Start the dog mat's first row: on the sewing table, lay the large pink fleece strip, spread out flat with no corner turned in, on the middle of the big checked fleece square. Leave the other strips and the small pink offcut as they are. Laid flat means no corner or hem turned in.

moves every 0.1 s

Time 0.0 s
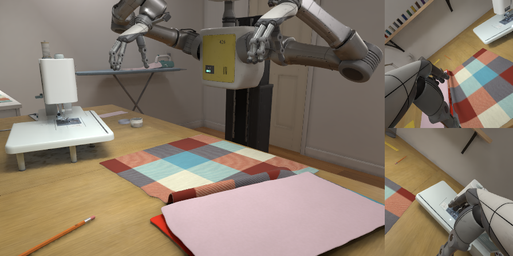C515 R448514513500600500424500435103t509490633i525612635m507613635r489613631e421469604 L552506459500600500576500565104t509510633i525388635m507387635r489387631e637511496

R500499502 L500499502
L503500496t501496501i500504501m500504500r500504500
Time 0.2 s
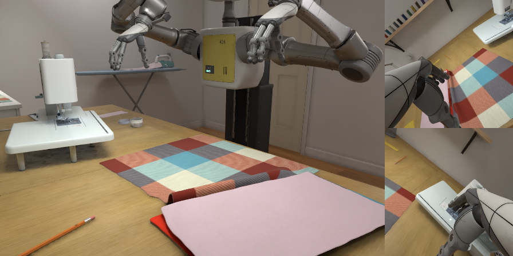C515 R448514513500600500424500435103t509490633i525612635m507613635r489613631e421469604 L552506459500600500576500565104t509510633i525388635m507387635r489387631e637511496

L507502486500501500500t501493501i500507501m500507500r500507500
L511506476500503500500t502490500i500510500m500510500r500510500
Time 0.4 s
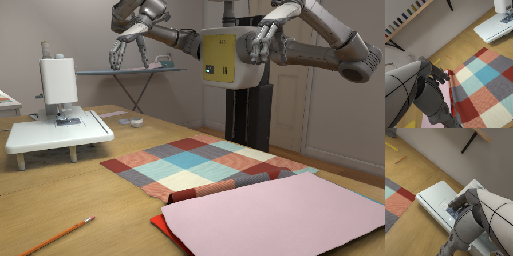C515 R448514513500600500424500435103t509490633i525612635m507613635r489613631e421469604 L554507455500600500577500564095t510505634i525393636m506392635r489392631e637512496

L515510469499504500500t502490500i500510500m500511500r500511500
L518515463499504500500t502490500i500510500m500511500r500511500
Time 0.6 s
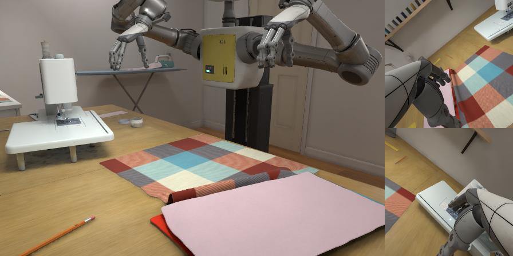C515 R448514513500600500424500435103t509490633i525612635m507613635r489613631e421469604 L557510447500600500579500561082t511498634i525400636m506399635r489399631e637514496

L520519458499504500500t502490500i500510500m500511500r500511500
L520523457499504501500t500495500i500502500m500501500r500505500
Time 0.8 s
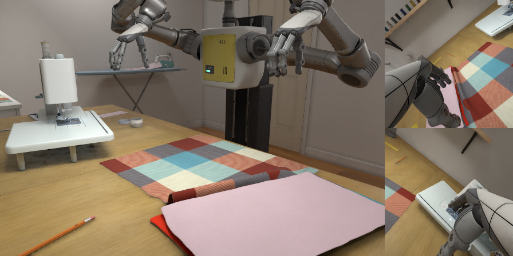C515 R448514513500600500424500435103t509490633i525612635m507613635r489613631e421469604 L562515438500600501581500559070t512492634i525406636m506406635r489406631e637516497

L520527458499504500500t501480499i499509500m500505500r500504500
L520529459499504500500t500500499i500500499m500502500
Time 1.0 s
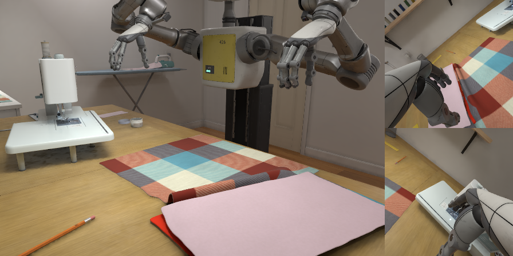C515 R448514513500600500424500435103t509490633i525612635m507613635r489613631e421469604 L566521428500600501583500556060t513484634i524409636m506406635r489407631e636517496

L519531461498504500500t500501500i500503500m500504500r500502500
L518534463498505500500t499507500
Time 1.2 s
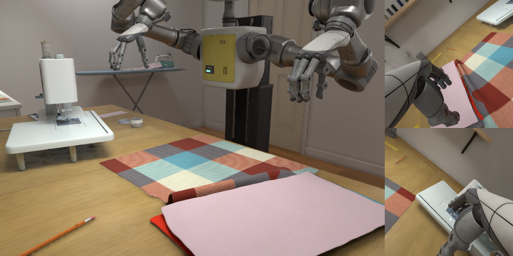C515 R448514513500600500424500435103t509490633i525612635m507613635r489613631e421469604 L570528420499600501585500553064t512488634i525409635m506408635r489408631e634519496

L517537464498505500500
L515539466499504500500
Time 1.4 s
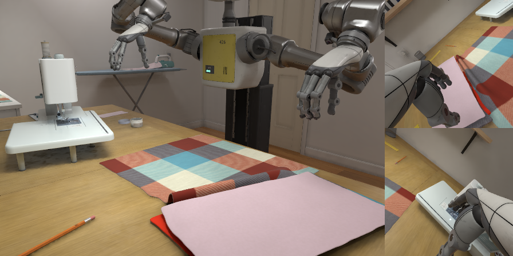C515 R448514513500600500424500435103t509490633i525612635m507613635r489613631e421469604 L573537412499600501587501550064t512489634i525409636m506409635r489408631e632520494

L514541469499504500500
R500499501 L513542472498504500500
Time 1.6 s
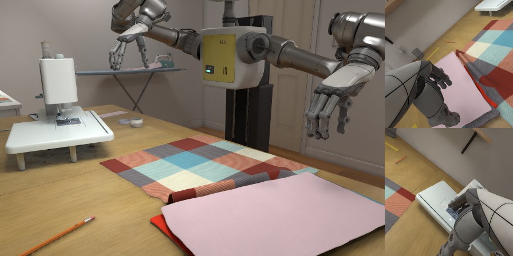C515 R448514513500600500424500435103t509490633i525612635m507613635r489613631e421469604 L576546405499600501588501547064t512489634i525409636m506409635r489408631e629522493

L511543475498504500500
L509541480
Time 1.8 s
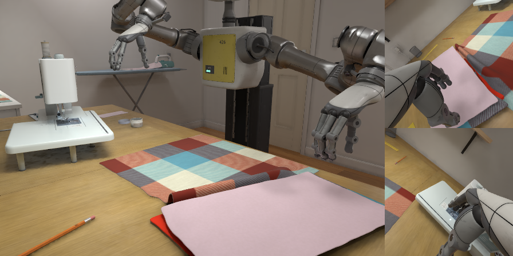C515 R448514513500600500424500435103t509490633i525612635m507613635r489613631e421469604 L579555400498600501590501544064t512489634i525409636m506409635r489408631e625524491

L506537486
L503529491
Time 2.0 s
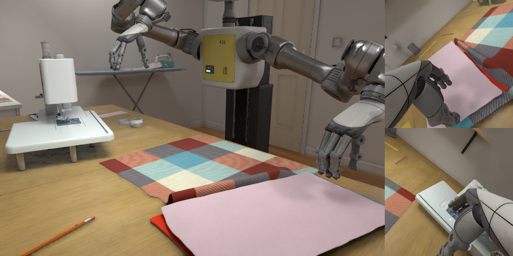C515 R448514512500600500424500435103t509490633i525612635m507613635r489613631e421469604 L580563397498600501590501544064t512489634i525409636m506409635r489408631e622527490

L501522495
L500512498
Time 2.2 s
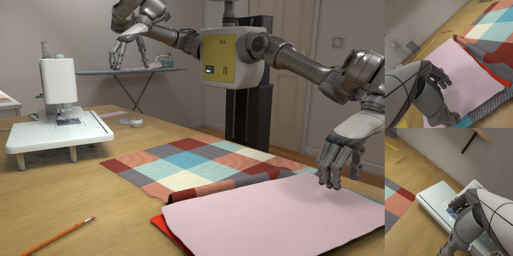C515 R448514513500600500424500435103t509490633i525612635m507613635r489613631e421469604 L580568396499600500590501545064t512489634i525409636m506409635r489408631e620528489

L500504501
hold
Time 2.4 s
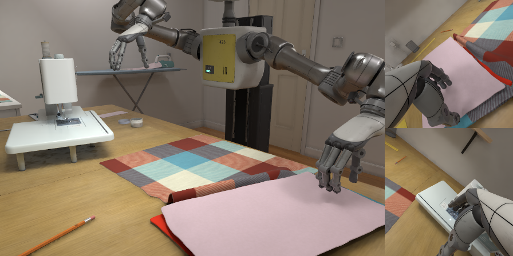C515 R448514513500600500424500435103t509490633i525612635m507613635r489613631e421469604 L580568396499600500590501545064t512489634i525409636m506409635r489408631e619529489

hold
hold
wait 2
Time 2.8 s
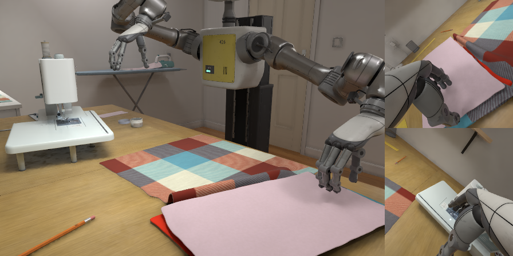C515 R448514513500600500424500435103t509490633i525612635m507613635r489613631e421469604 L580568396499600500589501545064t512489634i525409636m506409635r489408631e620529490

L500497503
hold
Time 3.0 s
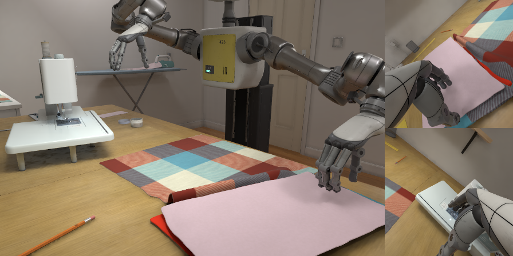C515 R448514513500600500424500435103t509490633i525612635m507613635r489613631e421469604 L580568396499600499589501545064t512489634i525409636m506409635r489408631e620529490

hold
hold
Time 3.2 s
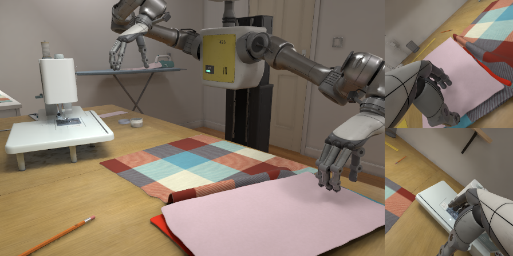C515 R448514513500600500424500435103t509490633i525612635m507613635r489613631e421469604 L580568396499600499589501545064t512489634i525409636m506409635r489408631e620529490

L500504500
L499511500
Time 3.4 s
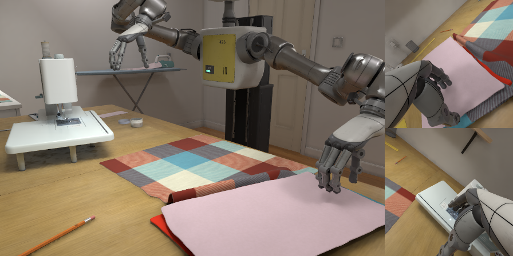C515 R448514513500600500424500435103t509490633i525612635m507613635r489613631e421469604 L580570396499600500589501545064t512489634i525409636m506409635r489408631e620529490

L499514500
L500513501
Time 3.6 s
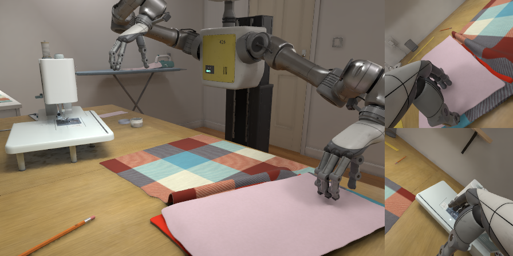C515 R448514513500600500424500435103t509490633i525612635m507613635r489613631e421469604 L580573395499600500589501545064t512489634i525409636m506409635r489408631e619531490

L500510502
L500508502
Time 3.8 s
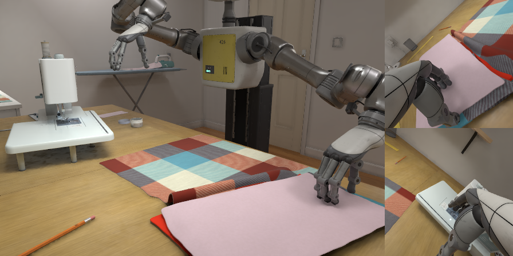C515 R448514513500600500424500435103t509490633i525612635m507613635r489613631e421469604 L580575395499600499589501545064t512489634i524409636m506409635r489408631e618532490

hold
Li501500499
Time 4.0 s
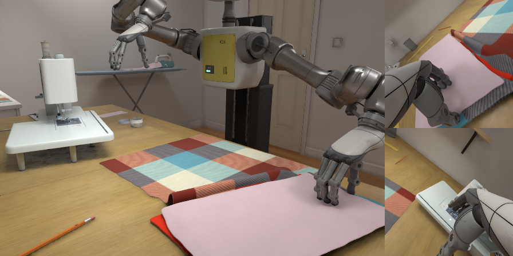C515 R448514513500600500424500435103t509490633i525612635m507613635r489613631e421469604 L580575395499600499589502545063t512489634i524409636m506409635r489408631e618532490

L501501502
hold
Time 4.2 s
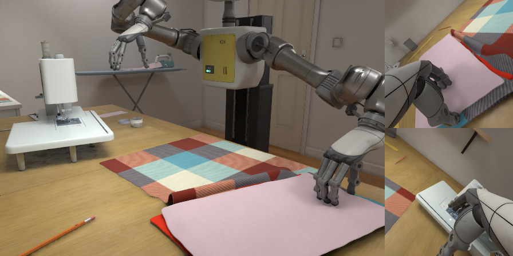C515 R448514513500600500424500435103t509490633i525612635m507613635r489613631e421469604 L580575395498600499589502545064t512489634i525409635m507409635r489408631e618532490

hold
L500498502m500501500
L500497502501500498500t500498500i500503500m500502500r500502500
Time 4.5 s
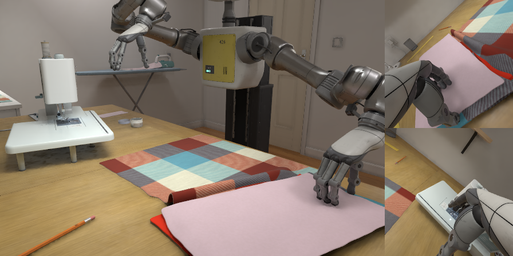C515 R448514513500600500424500435103t509490633i525612635m507613635r489613631e421469604 L580575395498600499589502545064t512489634i525409635m507409635r489408631e618532490

L500497502t501495500i500506500m500505500r500505500
hold
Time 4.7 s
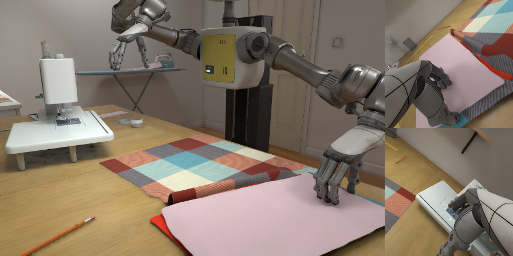C515 R448514513500600500424500435103t509490633i525612635m507613635r489613631e421469604 L580575395500600500589500545061t512487634i525411635m506410635r489410631e618532490

L499499501t501495500i500506500m500505500r500505500
L499499501t501496500i500505500m500505500r500505500
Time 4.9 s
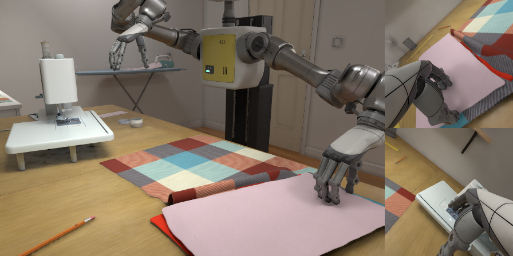C515 R448514513500600500424500435103t509490633i525612635m507613635r489613631e421469604 L579575395500600500589500545055t513485634i525414635m507412635r489413631e618531489

L498499500t501496500m500505500r500505500
L497499500i500505500m500505500r500505500
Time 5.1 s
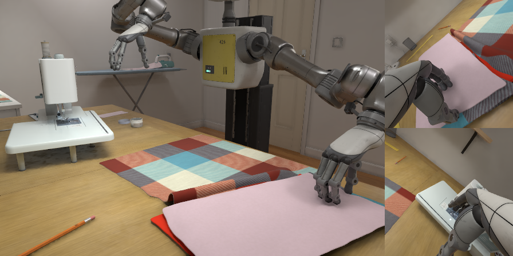C515 R448514513500600500424500435103t509490633i525612635m507613635r489613631e421469604 L579575395500600500589500545051t513482634i525416635m507415635r489417631e617531489

L497499500t501496500m500505500r500505500
L497499500i500504500m500505500r500505500
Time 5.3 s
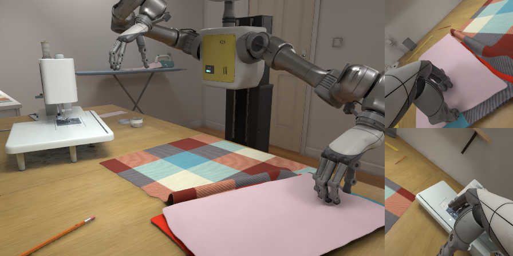C515 R448514513500600500424500435103t509490633i525612635m507613635r489613631e421469604 L578575395500600500589500545047t513481634i525419635m507417635r489420631e616531489

L497499500t501496500i500504500m500505500r500505500
L498499501t501496500i500504500m500505500r500505500
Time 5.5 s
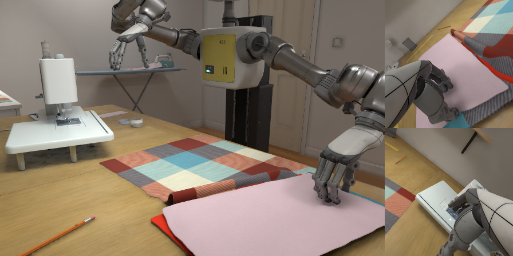C515 R448514513500600500424500435103t509490633i525612635m507613635r489613631e421469604 L578575394500600500589500545042t514479634i525421635m507420635r489423631e616531488

L498498501i500503500m500505500r500505500
L497498500t501496500i500504500m500505500r500505500
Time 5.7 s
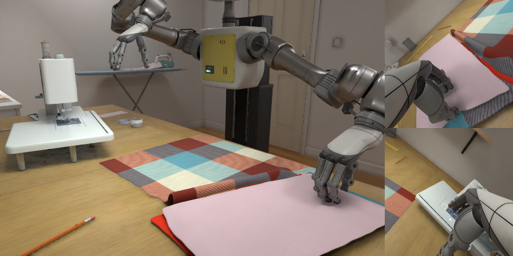C515 R448514513500600500424500435103t509490633i525612635m507613635r489613631e421469604 L577575394500600500589500545038t514477634i525423635m507422635r489426631e616531488

L497498500m500505500r500505500
L497498500t501496501i500503501m500505500r500505500
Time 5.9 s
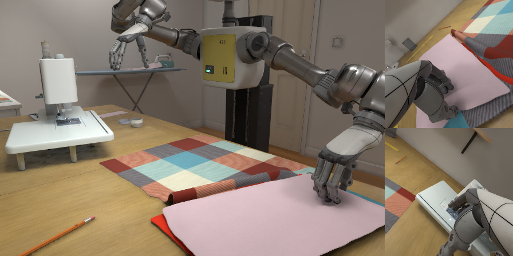C515 R448514513500600500424500435103t509490633i525612635m507613635r489613631e421469604 L576575394500600500589500545034t514476634i525426635m507425636r489429631e615531488

L497498500i500503501m500506500r500505500
L497498500t501495500i500504500m500506499r500505500
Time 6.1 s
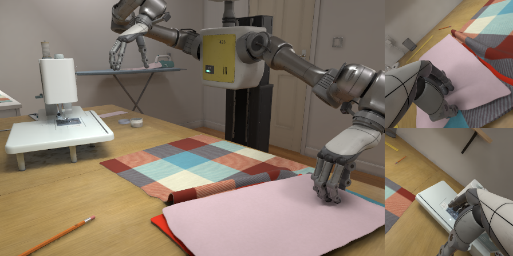C515 R448514513500600500424500435103t509490633i525612635m507613635r489613631e421469604 L576574393500600500589500545030t514474635i525428636m507428636r489432631e614531488

Lt501493500i500506500m500506500r500505500
L498498501t501493500i500505500m500506500r500505500
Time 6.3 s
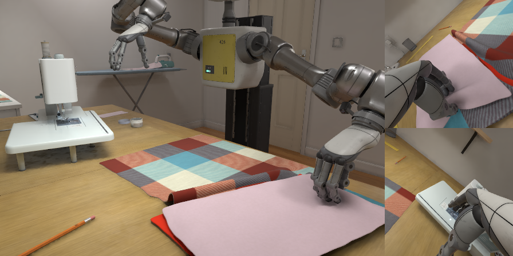C515 R448514513500600500424500435103t509490633i525612635m507613635r489613631e421469604 L575574393500600500589500545024t515471635i525431635m507431635r489435631e614531487

L497498500i500505500m500505500r500505500
L497498500t501494500i500506500m500506500r500505500
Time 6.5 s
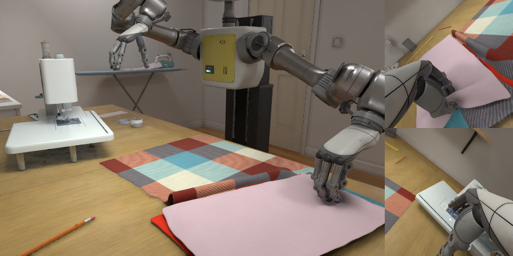C515 R448514513500600500424500435103t509490633i525612635m507613635r489613631e421469604 L575574393500600500589500545017t516467635i525434636m507435636r489438631e613531487

L497499500t501494500i500506500m500506500r500505500
L497499500t501493500i500506500m500506500r500505500
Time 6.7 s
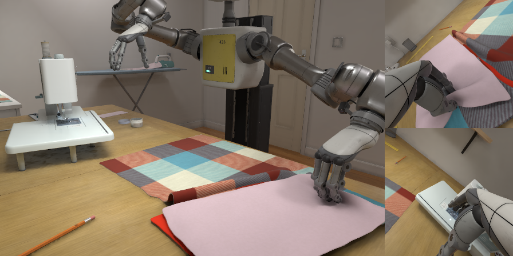C515 R448514513500600500424500435103t509490633i525612635m507613635r489613631e421469604 L574574393500600500589500545011t516464635i525437636m507438636r489441631e613530487

L497499500t501494500i500506500m500506500r500505500
L498498501t501493500i500506500m500506500r500505500
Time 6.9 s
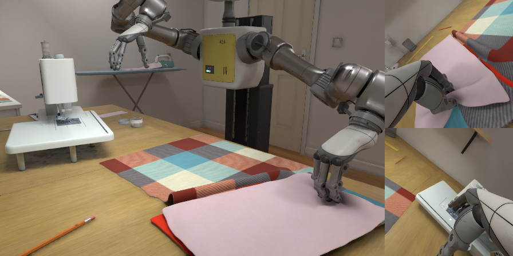C515 R448514513500600500424500435103t509490633i525612635m507613635r489613631e421469604 L573574392500600500589500545004t517461635i525440636m507441636r489444632e612530486

L498498501t501493499i500506499m500506499r500505500
L498498501t501492499i500507498m500507499
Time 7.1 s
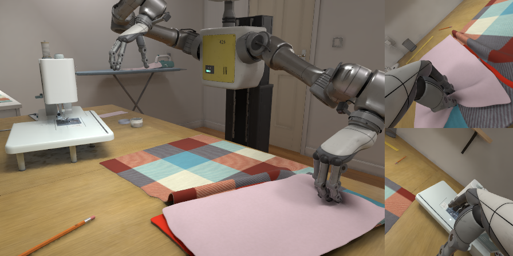C515 R448514513500600500424500435103t509490633i525612635m507613635r489613631e421469604 L573574392500600500589500545001t517460636i526443636m507443637r489447632e612530486

L498499501t502488497i498507498m500505498
Lt504471488i496515494m499509495
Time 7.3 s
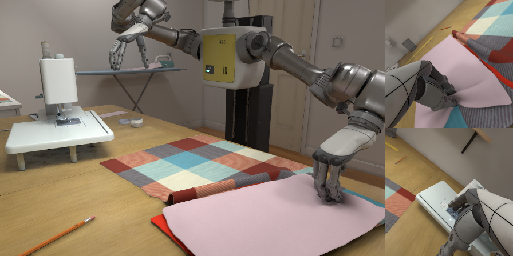C515 R448514513500600500424500435103t509490633i525612635m507613635r489613631e421469604 L573574392500600500589500545000t517460636i526444636m507444637r489449632e611530486

Lt506455477i493524489m498514492
Lt507451472i493526486m498516491
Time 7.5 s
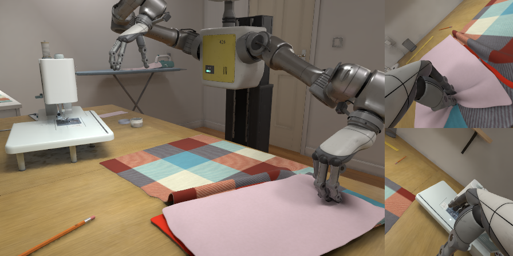C515 R448514513500600500424500435103t509490633i525612635m507613635r489613631e421469604 L573574392500600500589500545000t517458635i526445636m506445636r489449632e611530486

Lt507453473
Lt507454473
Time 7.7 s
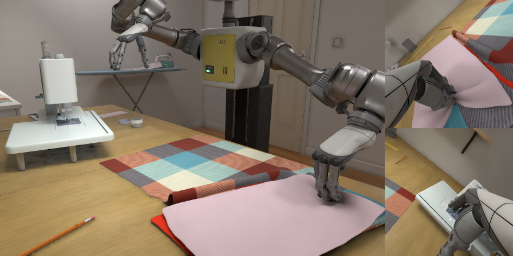C515 R448514513500600500424500435103t509490633i525612635m507613635r489613631e421469604 L572574392500600500589500545000t517457635i526444636m506447636r489449631e611530486

Lt507454473
Lt507454473
L500497501t507455473
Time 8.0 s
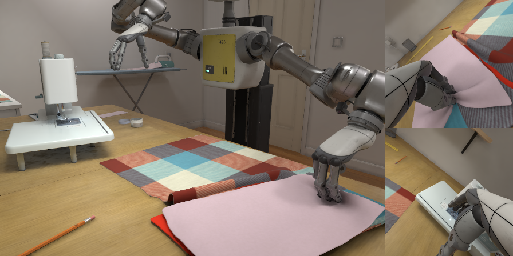C515 R448514513500600500424500435103t509490633i525612635m507613635r489613631e421469604 L572574392500600500589500545000t517456635i526444636m507447636r489449631e611530486

L500491501t507455473
L499483501t507455473
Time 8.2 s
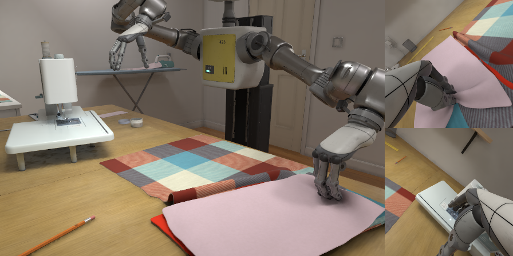C515 R448514513500600500424500435103t509490633i525612635m507613635r489613631e421469604 L572572392500600500589500545000t517456635i526444636m507446636r489449631e611530486

L498474502t507455473
L497468502t507455473
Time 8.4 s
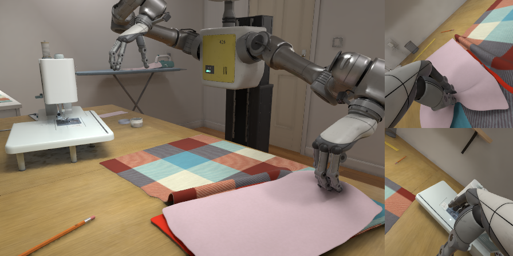C515 R448514513500600500424500435103t509490633i525612635m507613635r489613631e421469604 L572566392500600500589500545000t517456635i526444636m507446636r489449631e612528485

L496461502t507455473
L494454501t507455473
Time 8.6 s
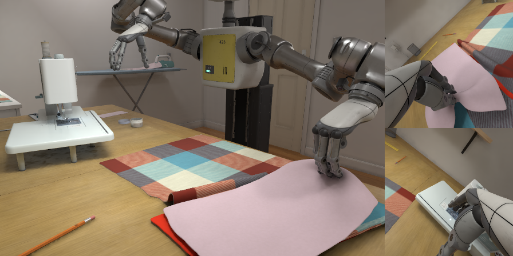C515 R448514513500600500424500435103t509490633i525612635m507613635r489613631e421469604 L571558392500600500589500545000t517456635i526444636m507446636r489449632e612525484

L491449502500499501500t507455473
L488446502499498501500t507455473
